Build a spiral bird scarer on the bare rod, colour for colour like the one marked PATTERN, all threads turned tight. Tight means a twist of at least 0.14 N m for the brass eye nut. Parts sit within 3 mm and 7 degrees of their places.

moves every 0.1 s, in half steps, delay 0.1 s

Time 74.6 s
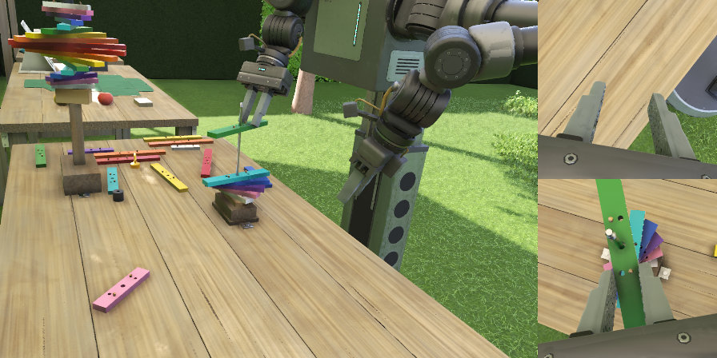C521 R492561477473587458416500555023e470471540 L542576436466591525559500580042e623494407

R502590500 L500500502
R500586500e490588494
R500568500e488580502
R498546502e488564506
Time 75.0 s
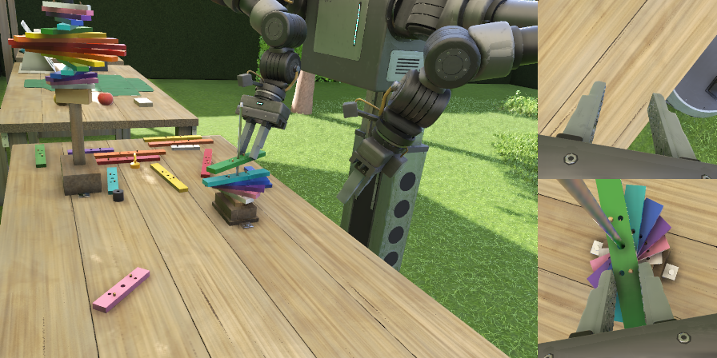C521 R492576477473587458416500554023e469483538 L542576436466591525559500580042e623494407

R500524502e494538504
R500512502500500500519e492526504
Re492514502
hold
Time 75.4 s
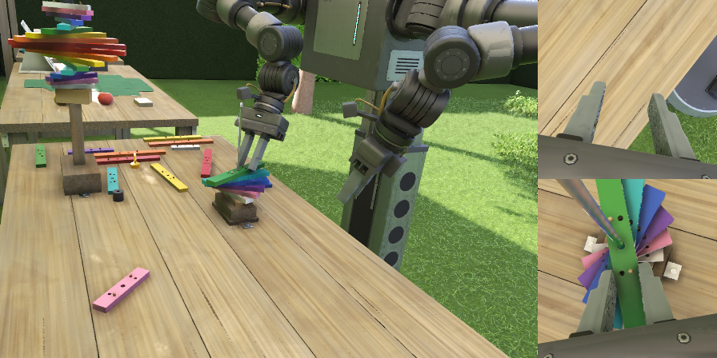C521 R492581477473587458416500554030e467493539 L542576436466591525559500580042e623494407

hold
hold
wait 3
R502500500
hold
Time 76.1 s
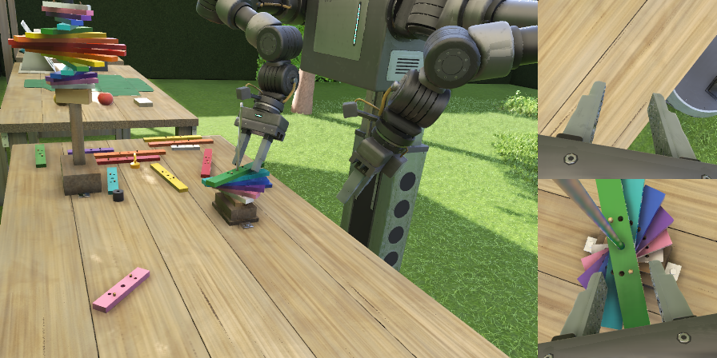C521 R492581477473587458416500554042e467493539 L542576436466591525559500580042e623494407

hold
hold
R500490500
R500480504
R496470518500502500500
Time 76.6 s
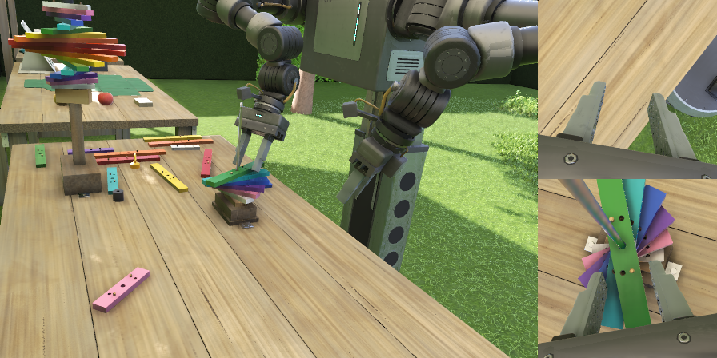C521 R492581477473587458416500554042e467493539 L542576436466591525559500580042e623494407

R492468538500504500500
R480472568500508500500
R466480594500510500500e464456538
R451486614500512500500e458448548
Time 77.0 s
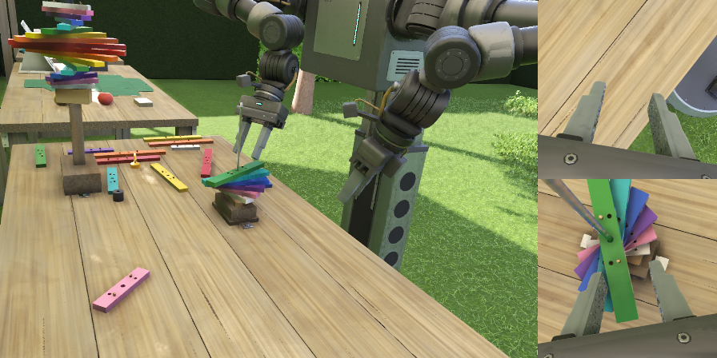C521 R490574487471586459418500557042e462486544 L542576436466591525559500580042e623494407

R445490624500514500500e450466560
R439496628500516500500
R435500628502516500500
R427502622502516500500
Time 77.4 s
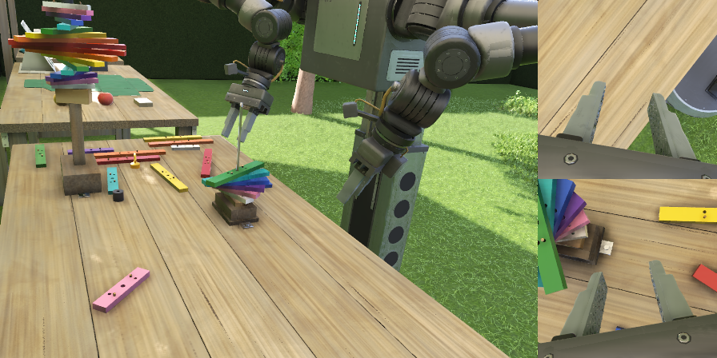C521 R480573508468586461423500564042e454481554 L542576436466591525559500580042e623494407

R419504618502516500500
R411506612500516500500
R407508608500514500500
R407512612500514500500e449520682
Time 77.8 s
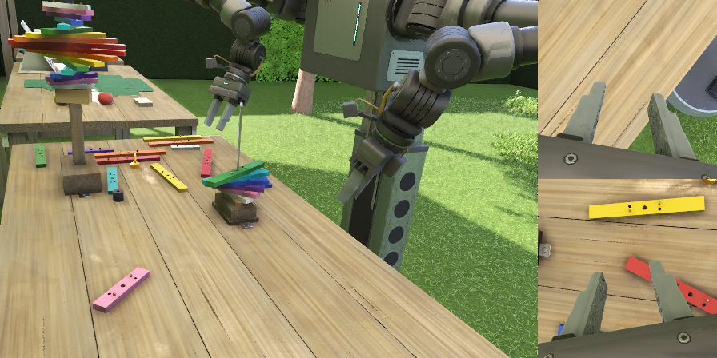C521 R462573534464586465431500573042e438483584 L542576436466591525559500580042e623494407

R413514612500514500500
R421516616500514500500
R431518622500514500500
R445520628500514500500
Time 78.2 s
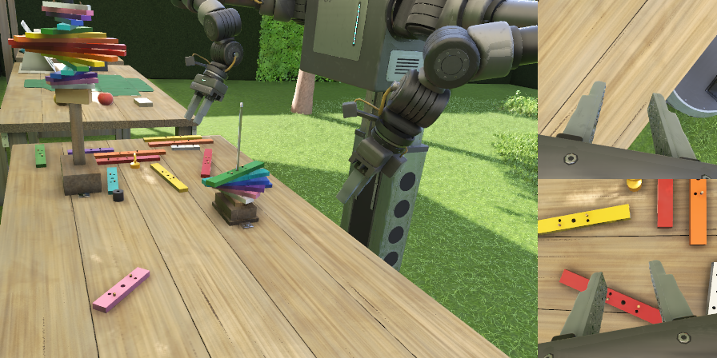C521 R446576557461587469439500579042e435489624 L542576436466591525559500580042e623494407

R455524632500514500500e553534692
R467530634500512500500e573534686
R475534632500512500500e589534672 Le500498500
R481540624500512500500e597528647
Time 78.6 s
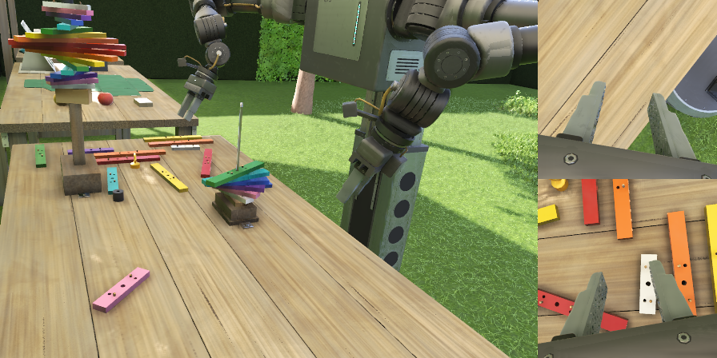C521 R437582583458587473446501584042e448497661 L542576436466591525559500580042e623495407

R479540608500512502500e589518612
R480544588500510502500e572516580
R480536564500508500500e550510550
R484528540500506500500
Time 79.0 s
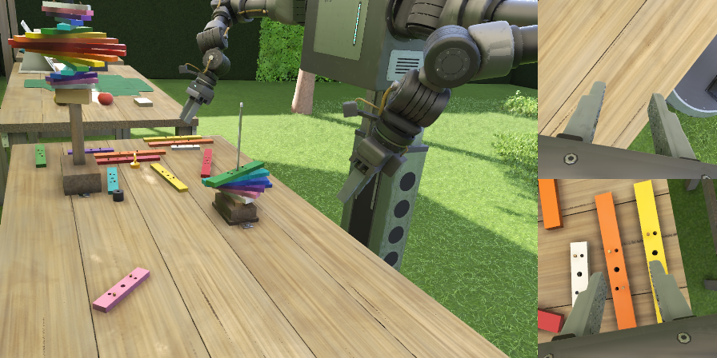C521 R434589602456586476452500588042e461499677 L542576436466591525559501580042e623494407

R490518522
R496510510
hold
hold
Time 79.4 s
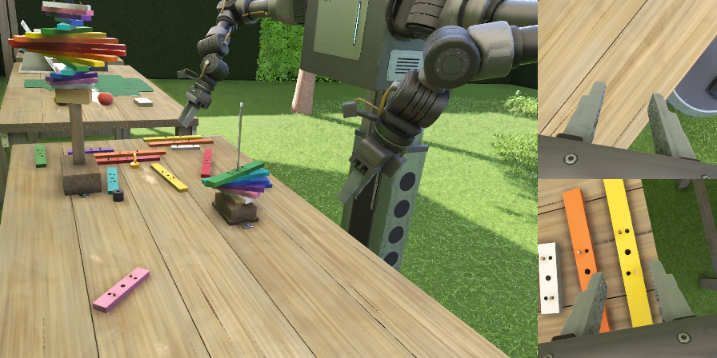C521 R432593608455587477455500589042e465500681 L542576436466591525559500580042e623494407

hold
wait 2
R500500498
hold
hold
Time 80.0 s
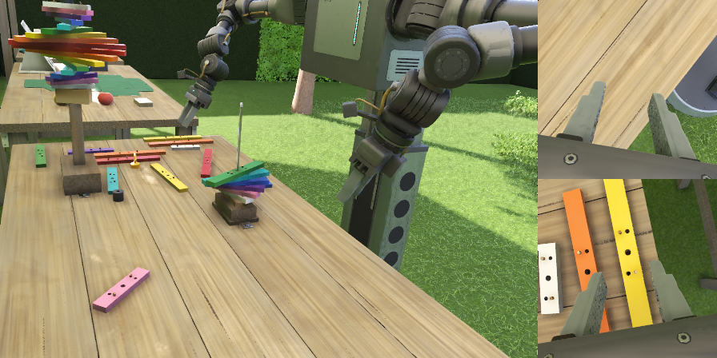C521 R432593608455586477455500589042e465500680 L542576436466591525559500580042e623494407

hold
R500518502
R500536502
R502546502
R500542502
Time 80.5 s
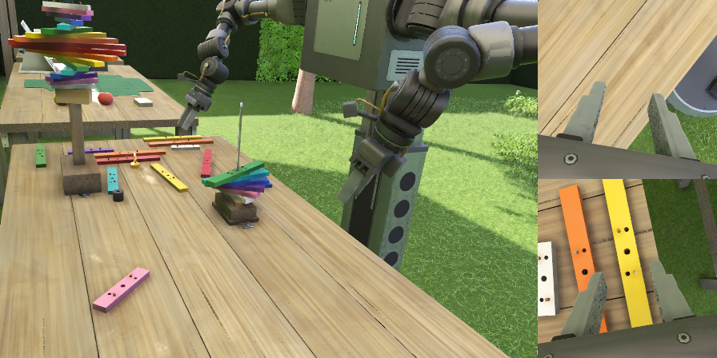C521 R432598608455587477455500589042e464503679 L542576436466591525559500580042e623494407

R500532502
R500524500
R502514498
hold
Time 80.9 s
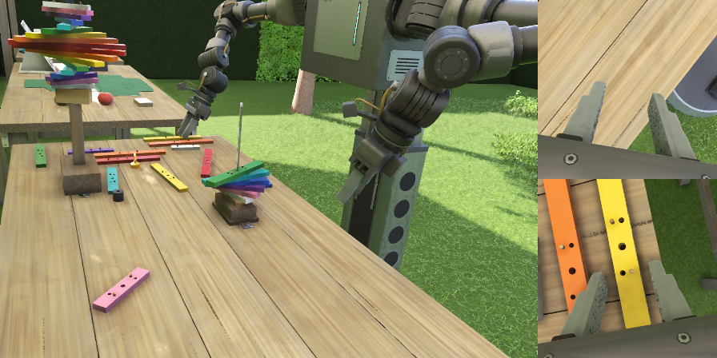C521 R432604608455587477455500589042e463506678 L542576436466591525559500580042e623494407

R500502500
hold
R500500502500500500460
R500500500500500500460
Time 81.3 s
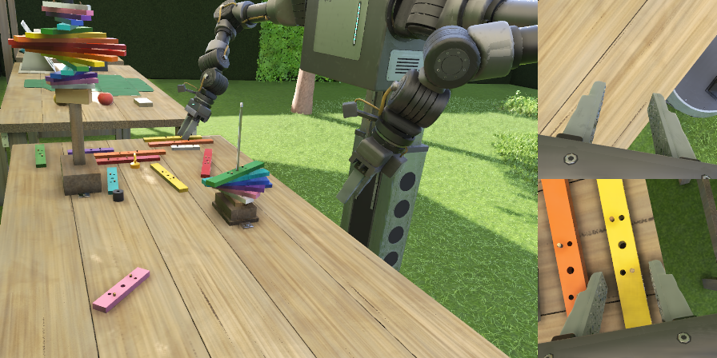C521 R432605608455586477455500589042e463506678 L542576436466591525559500580042e623494407

R500500500500500500460
R500500500500500500469
hold
hold
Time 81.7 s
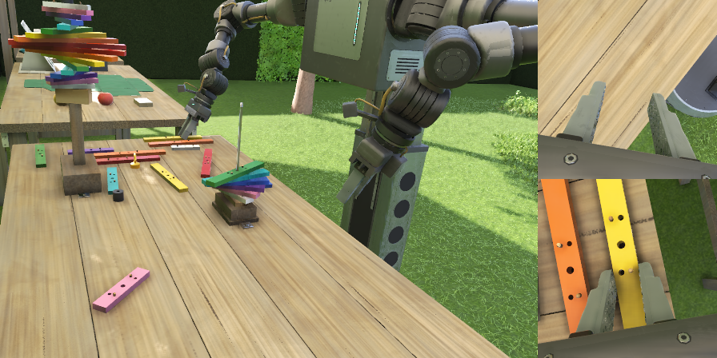C521 R432605608455586477455500589023e463506678 L542576436466591525559500580042e623494407

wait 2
R500490500
R500478500
R500458498500498500500
R502440492500494500500
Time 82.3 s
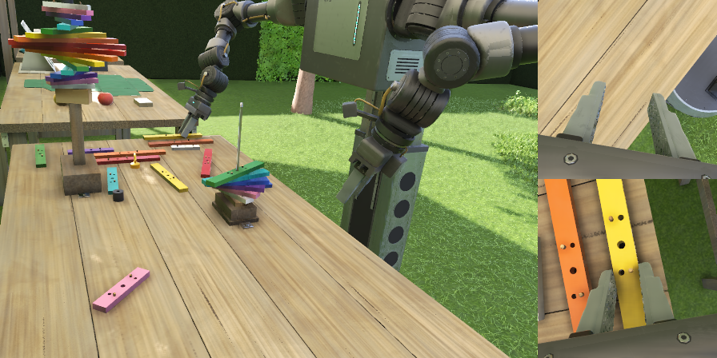C521 R432601608455586477454500589023e464504679 L542576436466591525559500580042e623494407

R508420476500488500500
R512406456500484500500
R508400432502482500500e458462464
R502400410502480500500e434454432
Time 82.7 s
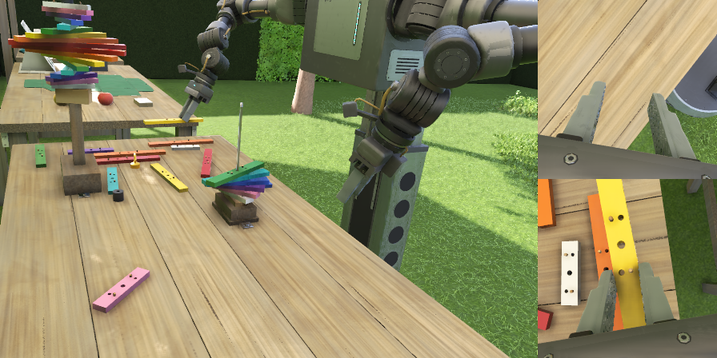C521 R434583600458586472446500584023e462497678 L542576436466591524559501580042e623494407

R495410394502478500500e420448410
R495418384500478500500
R503426378500478498500
R513432376500480500500
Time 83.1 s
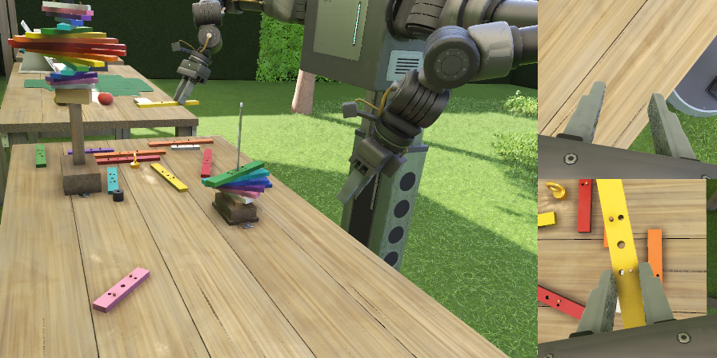C521 R433566578463587467434500575023e447487659 L542576436466591525559500580042e623494407

R527438374500480500500
R539444374500480500500e457438362
R553448378500480500500e469438362
R563450384500480500500e483438362
